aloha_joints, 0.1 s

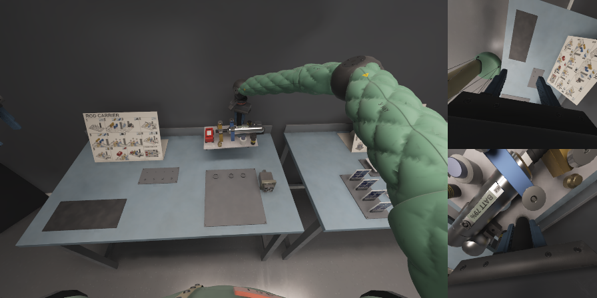R joints 92 16 -121 62 -73 64 -112, 980 -87 213, 0 -2 -100, 44 90 -2, 30. L joints 103 97 -91 119 94 -100 -64, 528 638 510, 0 0 -100, 100 6 0, 62. Torso joints 943. Base. Head 0 46. Camera 150 7 846, 69 0 -73, 0 -100 0
[1.799, 1.691, -1.594, 2.072, 1.640, -1.751, -1.125, 0.56, 1.609, 0.278, -2.119, 1.074, -1.276, 1.126, -1.959, 0.28, 0.943, 0.000, 0.000, 0.000, 0.001, 0.801]

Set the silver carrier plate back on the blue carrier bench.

[1.799, 1.694, -1.594, 2.076, 1.640, -1.750, -1.125, 0.56, 1.531, 0.212, -2.076, 0.889, -1.223, 1.176, -2.074, 0.00, 0.944, 0.000, 0.000, 0.000, 0.001, 0.799]
